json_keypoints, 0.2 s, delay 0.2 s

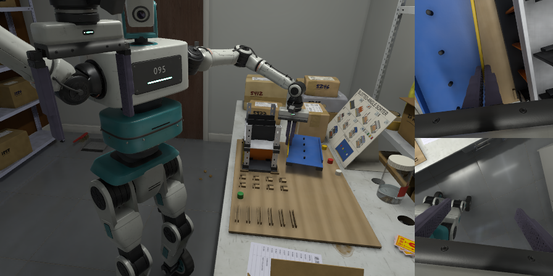R 371 -347 488, 0 0 -100, 0 -100 0, 128. L 359 589 83, -1 0 -100, -92 -40 1, 5. Base. Camera 833 -583 684, -58 69 -44, 77 64 1
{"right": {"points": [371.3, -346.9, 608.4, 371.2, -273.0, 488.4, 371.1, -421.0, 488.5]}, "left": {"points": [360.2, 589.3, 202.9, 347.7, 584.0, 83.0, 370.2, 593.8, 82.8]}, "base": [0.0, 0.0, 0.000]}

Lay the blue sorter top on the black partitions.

{"right": {"points": [370.7, -347.5, 608.4, 370.8, -273.5, 488.4, 370.7, -421.5, 488.4]}, "left": {"points": [352.7, 585.2, 323.4, 343.7, 580.9, 203.4, 362.1, 589.1, 203.4]}}
